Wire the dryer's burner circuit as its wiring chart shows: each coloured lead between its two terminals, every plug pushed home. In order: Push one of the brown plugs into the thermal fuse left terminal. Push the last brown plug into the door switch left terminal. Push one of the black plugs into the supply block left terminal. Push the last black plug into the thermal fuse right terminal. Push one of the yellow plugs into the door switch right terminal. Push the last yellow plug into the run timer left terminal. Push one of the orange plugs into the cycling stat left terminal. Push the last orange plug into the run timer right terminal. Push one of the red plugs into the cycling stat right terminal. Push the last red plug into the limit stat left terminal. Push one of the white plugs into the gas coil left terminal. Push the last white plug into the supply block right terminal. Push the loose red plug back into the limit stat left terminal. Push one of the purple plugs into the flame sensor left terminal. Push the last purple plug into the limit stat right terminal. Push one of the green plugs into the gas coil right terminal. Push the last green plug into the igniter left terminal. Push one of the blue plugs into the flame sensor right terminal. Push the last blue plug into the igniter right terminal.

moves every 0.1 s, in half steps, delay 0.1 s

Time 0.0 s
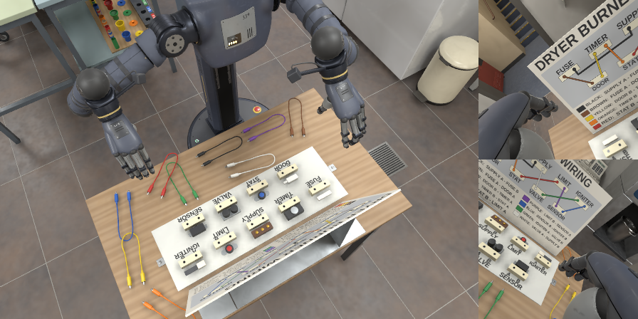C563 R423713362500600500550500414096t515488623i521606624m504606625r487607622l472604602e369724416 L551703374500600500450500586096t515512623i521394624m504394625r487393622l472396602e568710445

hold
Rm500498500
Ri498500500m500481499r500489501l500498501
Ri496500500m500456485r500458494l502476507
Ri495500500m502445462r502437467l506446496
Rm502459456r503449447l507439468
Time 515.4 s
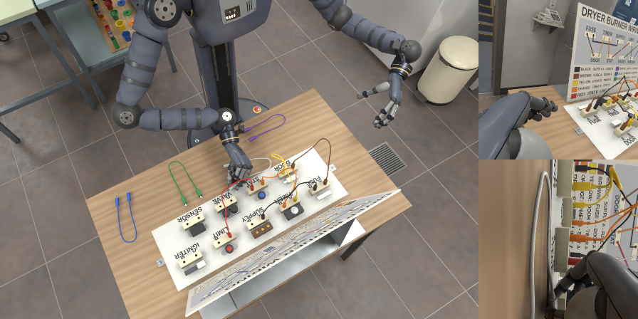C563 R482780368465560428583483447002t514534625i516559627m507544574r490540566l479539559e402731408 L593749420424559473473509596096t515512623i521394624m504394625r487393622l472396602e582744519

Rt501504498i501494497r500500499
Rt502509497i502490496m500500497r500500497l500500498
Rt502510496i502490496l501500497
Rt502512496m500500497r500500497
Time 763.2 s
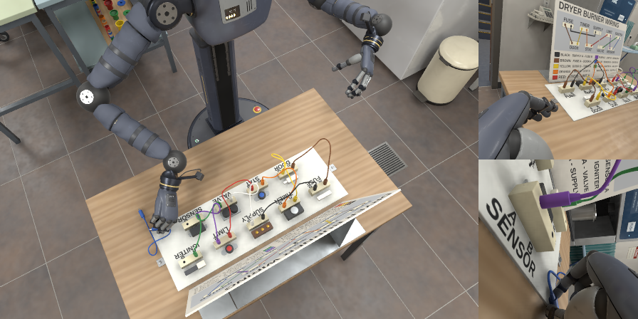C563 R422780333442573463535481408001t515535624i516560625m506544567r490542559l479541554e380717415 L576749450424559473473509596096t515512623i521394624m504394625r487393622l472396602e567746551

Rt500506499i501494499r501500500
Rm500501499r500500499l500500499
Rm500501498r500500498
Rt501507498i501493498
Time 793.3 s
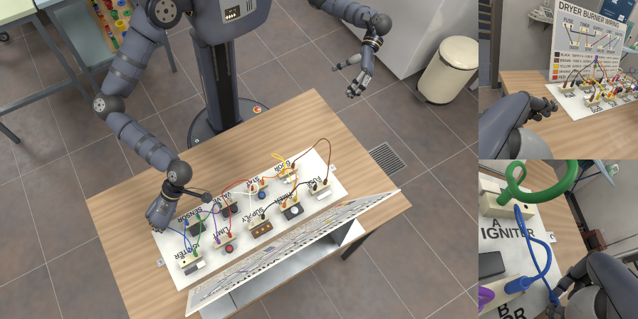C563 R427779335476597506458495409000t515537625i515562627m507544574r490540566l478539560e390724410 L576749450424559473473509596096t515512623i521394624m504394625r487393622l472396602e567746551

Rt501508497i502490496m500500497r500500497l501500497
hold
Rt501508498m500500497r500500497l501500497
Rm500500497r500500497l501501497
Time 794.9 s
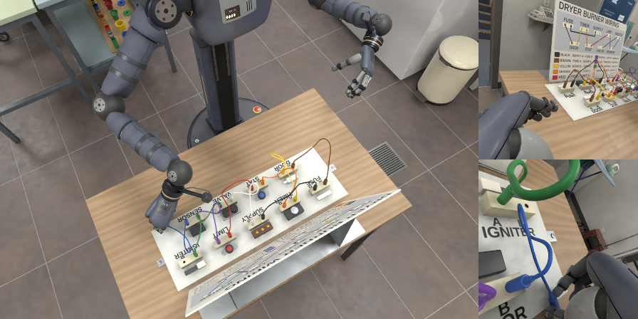C563 R427780335476597506458496409005t515533625i516562625m507544569r490540560l479540554e390724410 L576749450424559473473509596096t515512623i521394624m504394625r487393622l472396602e567746551

Ri500505501
R499504498
Ri499506501
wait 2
R500502500
R501502502
R501502502i500504501
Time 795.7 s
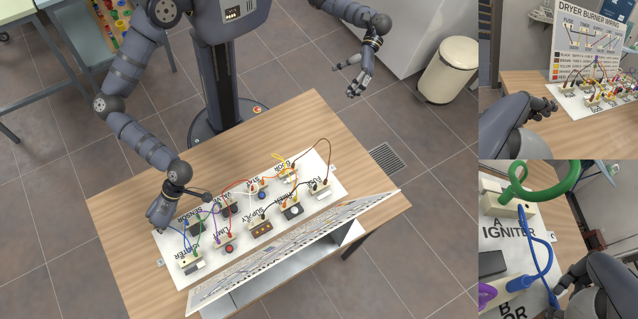C563 R427780336476597506458496409007t515533625i515567626m507544569r490540560l479540554e390724410 L576749450424559473473509596096t515512623i521394624m504394625r487393622l472396602e567746551

hold
Ri500502500
hold
Ri500501500
R499500498i500501500
Ri500500501
Ri500499500
hold
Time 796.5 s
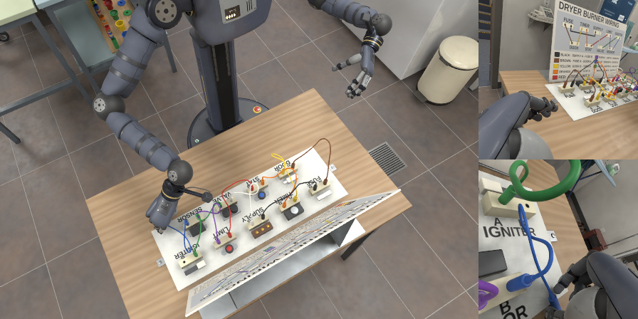C563 R427779336476597507458496409008t515533625i515567626m507544569r490540560l479540554e390724410 L576749450424559473473509596096t515512623i521394624m504394625r487393622l472396602e567746551

hold
R502500499t500505500i500494500m499499506r500500506l500499506
R502498499
Rt500505500i500494500l500500504
Rt500505500i501493500
Rt500502499i500496499
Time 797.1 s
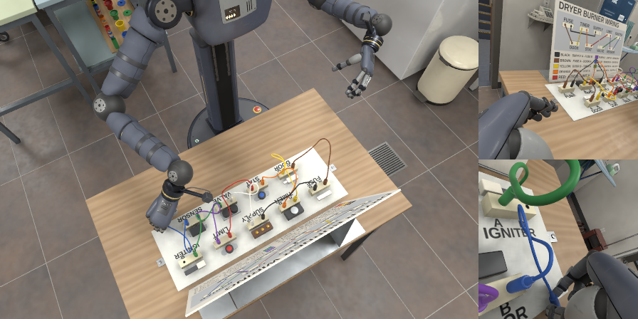C563 R427779335476597507458496409001t515537625i515562626m506543574r490540566l479539559e390724410 L576749450424559473473509596096t515512623i521394624m504394625r487393622l472396602e567746551

Rt501506497i501493497m500500498r500500499l500500499
R501500502t501510496i501491496m500500497r500500497l501500497
hold
Rm500500497r500500497
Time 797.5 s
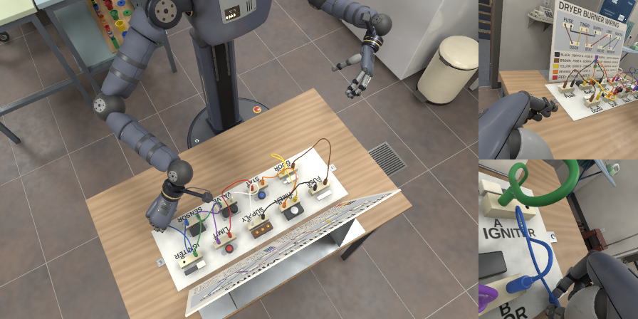C563 R428779336476597507458496409000t515537624i516559625m506543572r491540564l479539558e390724410 L576749450424559473473509596096t515512623i521394624m504394625r487393622l472396602e567746551

Rt501509497m500500497r500500497l501500498
Rm500500497l500500498
Rm500500497r500500497l500500498
Rm500500497r500500497l500500498
hold
Rm500500497r499501498l500501498
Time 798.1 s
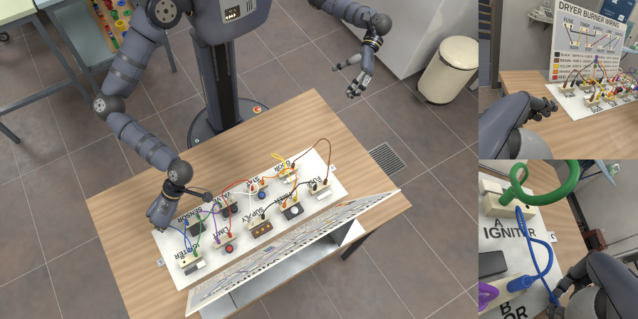C563 R428779336476597507458496409000t515537624i516559625m506544567r491540559l479539553e390724410 L576749450424559473473509596096t515512623i521394624m504394625r487393622l472396602e567746551

R497494499498500496500
R493484499496498491500i501492498m500500497r499501498
R489476496494494483500
R486470493493492477500m500501498r500501499l500501499
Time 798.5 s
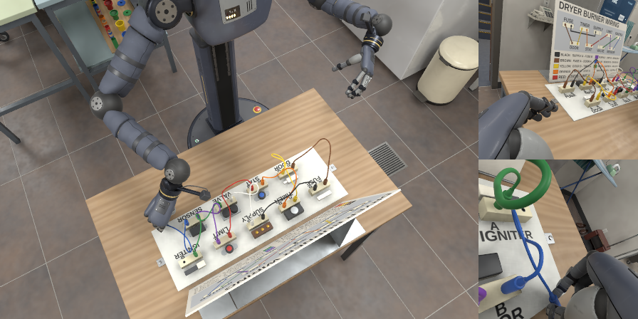C563 R426776335485599503460497408000t515537624i516560626m506544564r490541557l479540552e386721412 L576749450424559473473509596096t515512623i521394624m504394625r487393622l472396602e567746551

R485472492492492473500
R485476487490492469500
R485480483490490469500r500502499l500501499e453452518
R485480483490490469500
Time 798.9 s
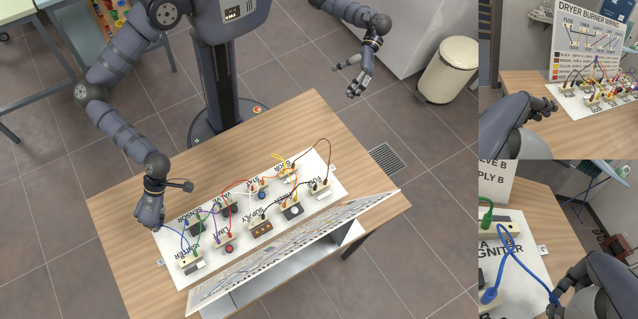C563 R424771332506600496466498406000t515537624i516560626m506545563r490542556l478542551e376712416 L576749450424559473473509596096t515512623i521394624m504394625r487393622l472396602e568746551

R484482485490492469500
R484482485491492471500
R483484484491490471500
R484486481490490469500
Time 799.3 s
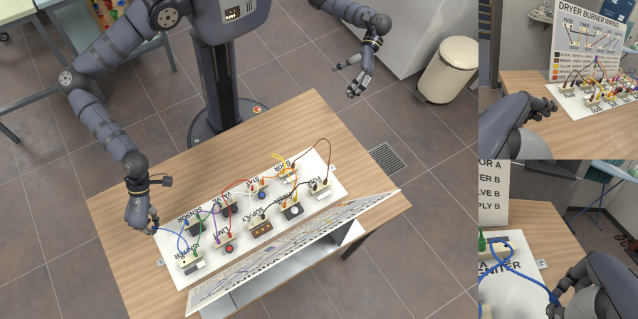C563 R421767328528595490472498404000t515537624i516560626m506545563r490543556l478542551e369703419 L576749450424559473473509596096t515512623i521394624m504394625r487393622l472396602e568746551

R489488477490492469500
R494490474491492471500
R497490470491490471500
R499492470490490469500
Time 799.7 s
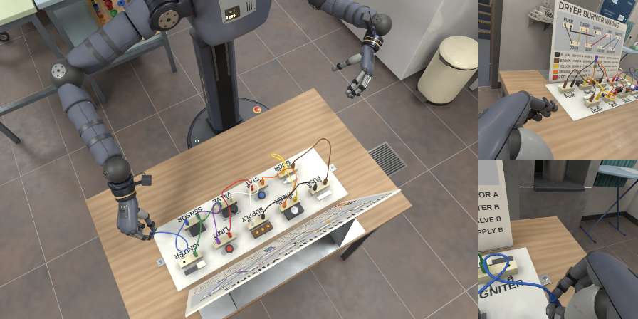C563 R421765323546588487477497403000t515537624i516560626m506545563r490543556l478542551e367698420 L576749450424559473473509596096t515512623i521394624m504394625r487393622l472396602e568746551

R498492468491492471500
R499492470492494473500e512528497
R502492468492494473500
R511496468492492473500
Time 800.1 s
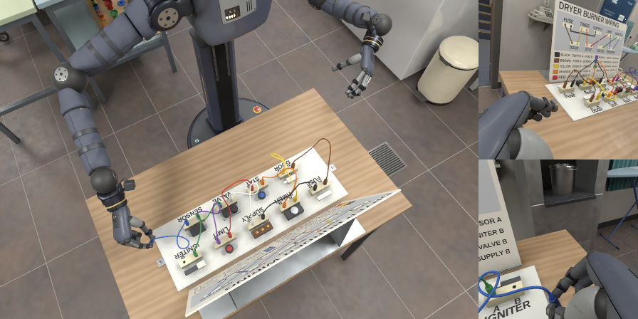C563 R422763316564575484482495402000t515537624i516560626m506545563r490543556l478542551e370704419 L576749450424559473473509596096t515512623i521394624m504394625r487393622l472396602e567746551

R524498466490492474500
R539502466491492476500
R543504469492494479500
R529502482495496489500
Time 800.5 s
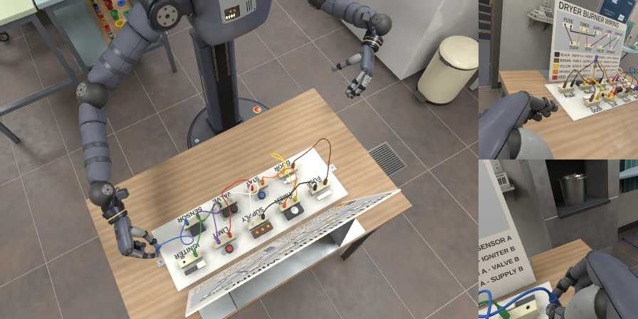C563 R430763308578560484486492401000t515537624i516560626m506545563r490543556l478542551e381722418 L576749450424559473473508596096t515512623i521394624m504394625r487393622l472396602e567746551

Rt502509497
hold
hold
hold
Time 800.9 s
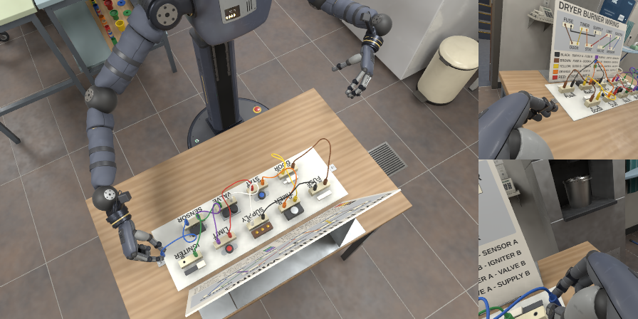C563 R430763308578560484487491401000t515538624i516560626m506545563r490543556l478542551e383723417 L576749450424559473473509596096t515512623i521394624m504394625r487393622l472396602e567746551

R509502496499500498500
R521504492497500495500
R531506492497498490500
R537508489497498490500
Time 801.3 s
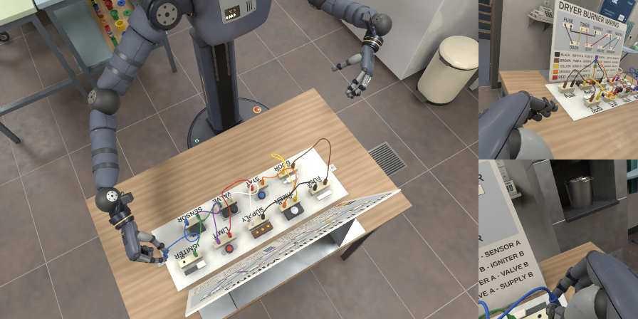C563 R434763307580557484487490401000t515538624i516560626m506545563r490543556l478542551e387726416 L576749450424559473473509596096t515512623i521394624m504394625r487393622l472396602e567746551

R539510488496498491500
R535512490497500493500
R526512494497500495500
R519514498
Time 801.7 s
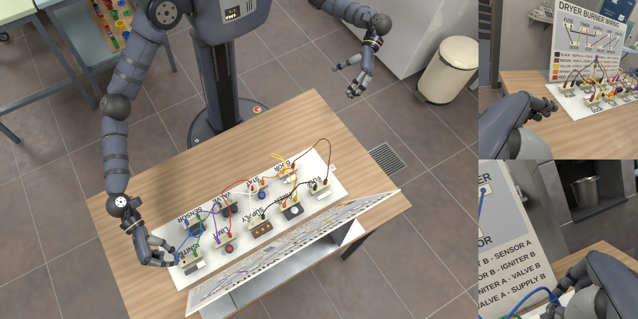C563 R441765305584552483487489401000t515538624i516560626m506545563r490543556l478542551e394731414 L576749450424559473473509596096t515512623i521394624m504394625r487393622l472396602e567746551

R513514500
R509512500
R505508497
R504504498
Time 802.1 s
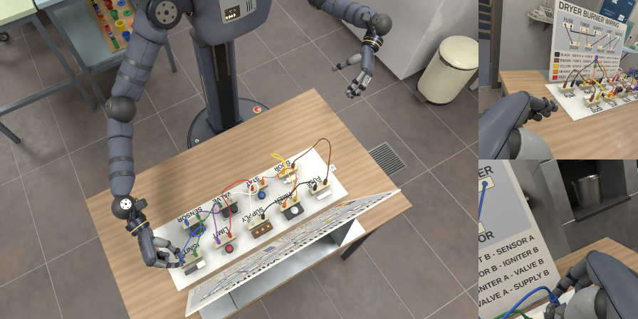C563 R444768304584552483487489401000t515538624i516560626m506545563r490543556l478542551e396732414 L576749450424559473473509596096t515512623i521394624m504394625r487393622l472396602e567746551

R503502501
hold
hold
hold
hold
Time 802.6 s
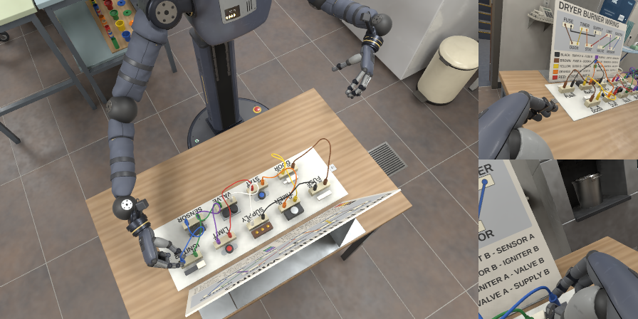C563 R444768305584552483487489401000t515538624i516560626m506545563r490543556l478542551e396733414 L576749450424559473473509596096t515512623i521394624m504394625r487393622l472396602e567746551

R500502500500500504500
R499504503502500508500
R499502503502500508500
R499502503
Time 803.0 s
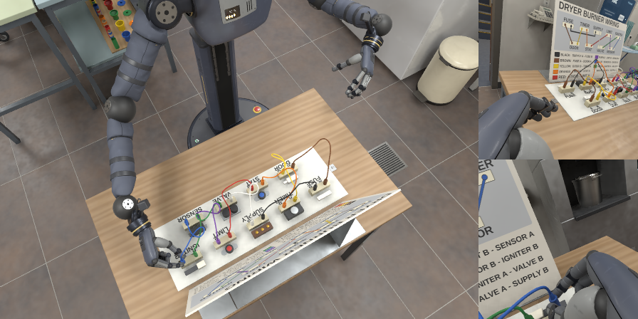C563 R444769305581556483488489401000t515538624i516560626m506545563r490543556l478542551e395731414 L576749450424559473473509596096t515512623i521394624m504394625r487393622l472396602e567746551

R500502500501500502500
hold
hold
hold
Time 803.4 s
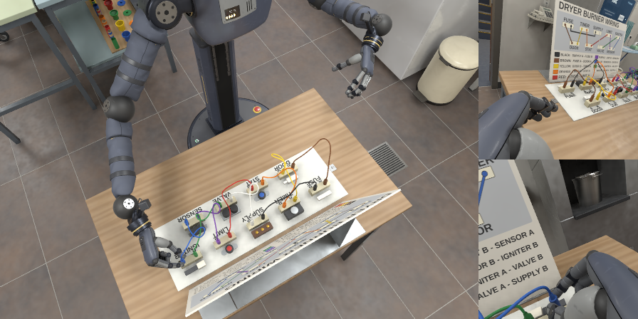C563 R444769305581556484488489401000t515538624i516560626m506545563r490543556l478542551e395731414 L576749450424559473473509596096t515512623i521394624m504394625r487393622l472396602e567746551

R499498503t502508498
hold
R501502502
R503504501
hold
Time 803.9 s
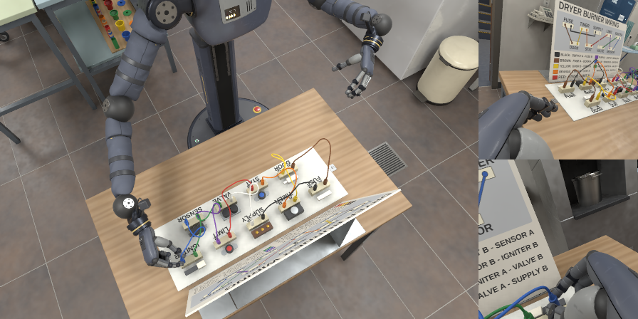C563 R444770305581556484488489401000t516537624i516560626m506545563r490543556l478542551e395731414 L576749450424559473473509596096t515512623i521394624m504394625r487393622l472396602e567746551

hold
hold
R500502500t502512496i502489496
R500506500t502513496i502488496
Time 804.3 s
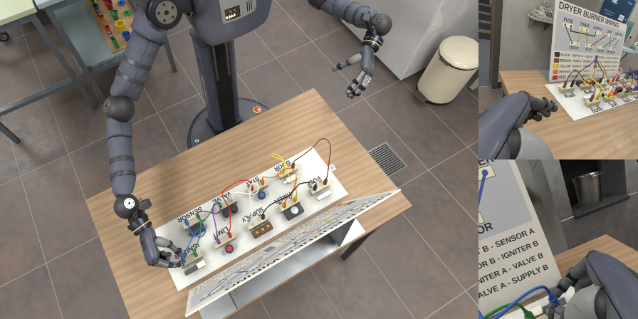C563 R444770305581556484488489401000t516537624i516560626m506545563r490543556l478542551e395731414 L576749450424559473473509596096t515512623i521394624m504394625r487393622l472396602e567746551

R498508501i502487496
R497508499i502488496
R498508501
R500510500
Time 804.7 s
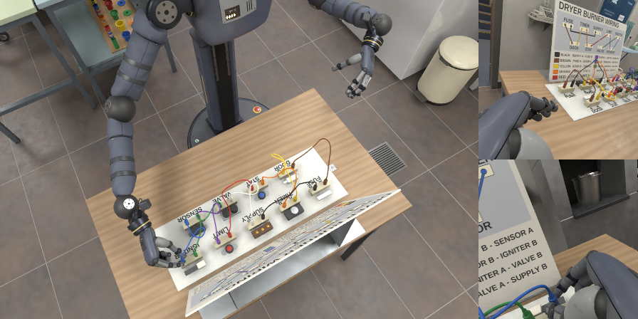C563 R444771305581556483487489401000t517538624i516559626m506545563r490543556l478542551e396732414 L576749450424559473473509596096t515512623i521394624m504394625r487393622l472396602e567746551

R500512500
R500512500
R501512502t499512496
hold
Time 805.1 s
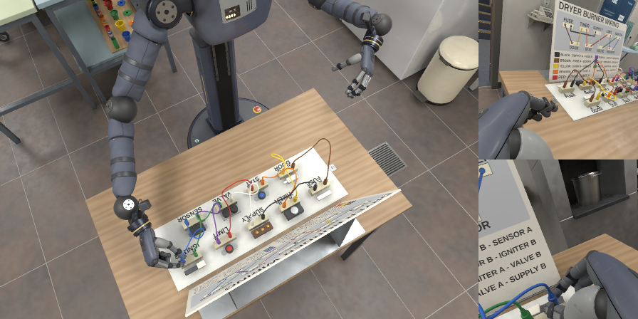C563 R443771305581556483487489401000t518538624i516559626m506545563r490543556l478542551e396732414 L576749450424559473473509596096t515512623i521394624m504394625r487393622l472396602e567746551

hold
hold
R501512502t498514495i502485495
R501514502
R501514502
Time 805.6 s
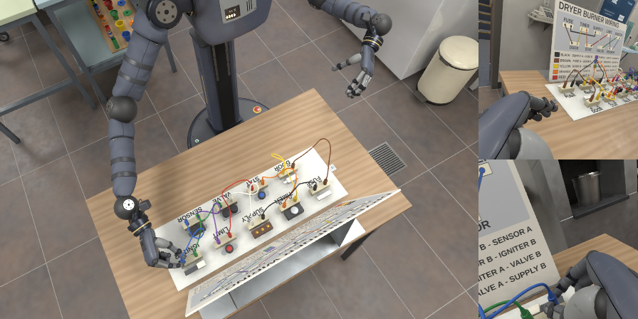C563 R443772305581556483487489401000t518538624i516559626m506545563r490543556l478542551e397733414 L576749450424559473473509596096t515512623i521394624m504394625r487393622l472396602e567746551

R501516502i502485494
hold
hold
hold
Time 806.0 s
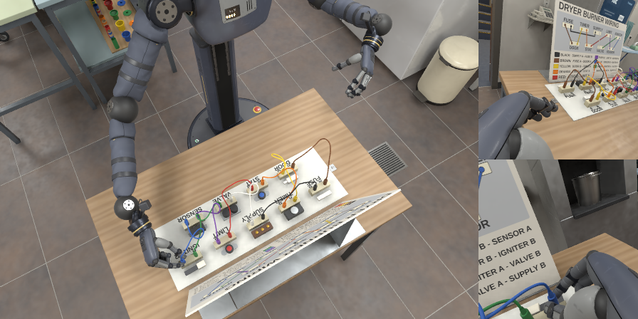C563 R443772305581556483487489401000t518538624i516559625m506545563r490543556l478542551e397733414 L576749450424559473473509596096t515512623i521394624m504394625r487393622l472396602e567746551

R501516502t497514495
R503518501
hold
hold
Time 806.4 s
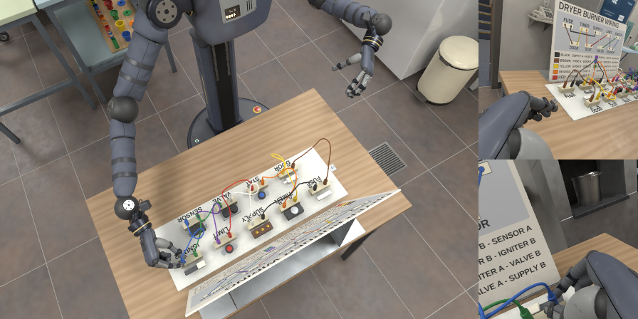C563 R444772305581556483487488401000t518538624i516559625m506545563r490543556l478542551e398733414 L576749450424559473473509596096t515512623i521394624m504394625r487393622l472396602e567746551

Rt496514495
hold
hold
R499514503
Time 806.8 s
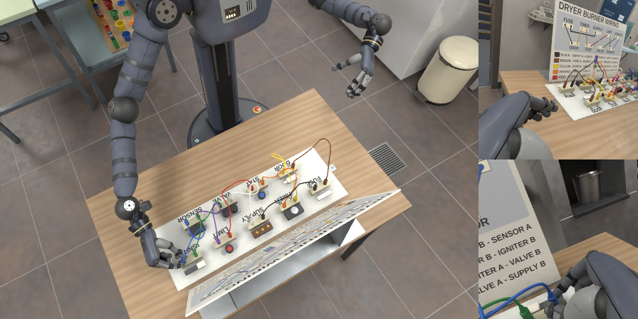C563 R444773305581556483487489401000t518538624i516559625m506545563r490543556l478542551e398733414 L576749450424559473473509596096t515512623i521394624m504394625r487393622l472396602e567746551

hold
hold
R500514500t495514495
hold
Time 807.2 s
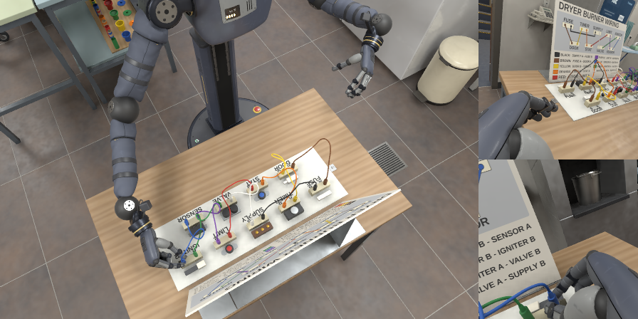C563 R444773305581556483487489401000t518538624i516559625m506545563r490543556l478542551e398733414 L576749450424559473473509596096t515512623i521394624m504394625r487393622l472396602e567746551

hold
R501512502
R499508503
R498506501
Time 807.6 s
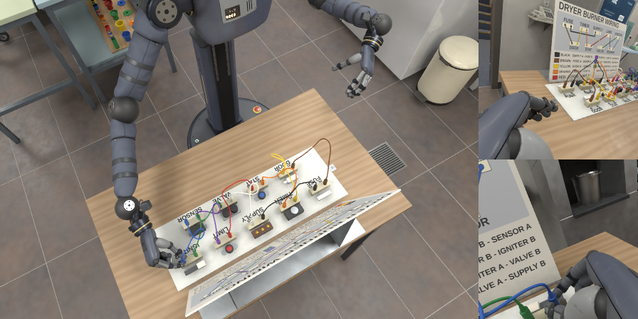C563 R444773305581556483487489401000t517538624i516559625m506545563r490543556l478542551e397733414 L576749450424559473473509596096t515512623i521394624m504394625r487393622l472396602e567746551

R500504500
R500502500
R500500500
R501498502
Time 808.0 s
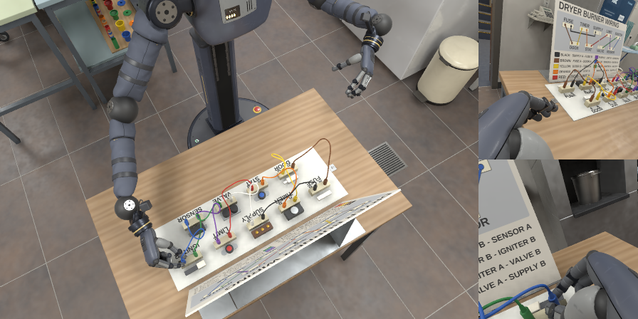C563 R444772305581556484488489401000t516538624i516559625m506545563r490543556l478542551e397733414 L576749450424559473473509596096t515512623i521394624m504394625r487393622l472396602e567746551

R499496503
hold
R500496500
hold
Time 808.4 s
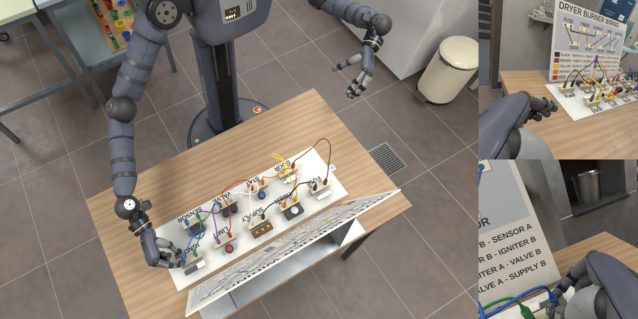C563 R444772305581556484488489401000t515538624i516559625m506545563r490543556l478542551e396733414 L576749450424559473473509596096t515512623i521394624m504394625r487393622l472396602e567746551

hold
R499502498
R497504499
R498506501
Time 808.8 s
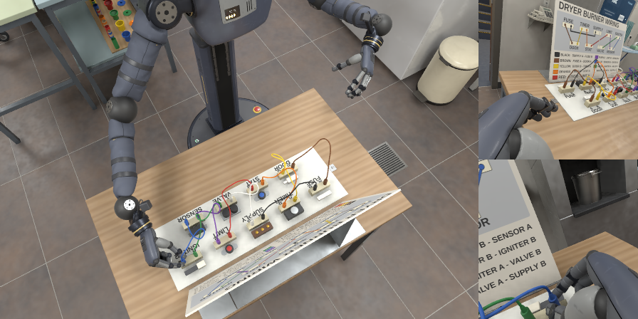C563 R444772305581556484488489401000t515538624i516559625m506545563r490543556l478542551e397733414 L576749450424559473473509596096t515512623i521394624m504394625r487393622l472396602e568746551

R498510501
R497512499
R500514500
hold
